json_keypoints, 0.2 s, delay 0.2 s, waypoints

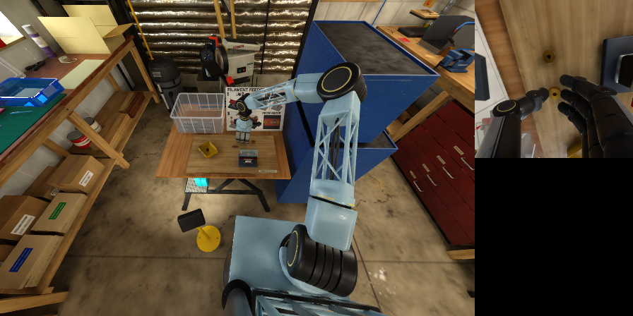R 745 246 61, 0 0 -100, -100 9 0, 21, tips 0 -21 176, 30 19 177, 0 23 178, -30 20 177. Camera 12 211 870, 57 6 -82, 11 -99 0
{"arm": {"points": [745.2, 246.2, 181.1, 765.6, 244.2, 61.1, 725.1, 247.9, 61.1], "thumb": [0.0, -21.4, 175.5], "index": [30.3, 18.8, 177.0], "middle": [0.0, 22.6, 178.1], "ring": [-30.3, 19.5, 177.4]}}

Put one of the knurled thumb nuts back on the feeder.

{"arm": {"points": [729.0, 246.7, 222.3, 742.4, 246.5, 102.3, 715.7, 246.5, 102.3], "thumb": [0.0, -18.8, 174.8], "index": [30.3, 19.5, 176.8], "middle": [0.0, 18.9, 177.1], "ring": [-30.3, 19.5, 176.7]}}
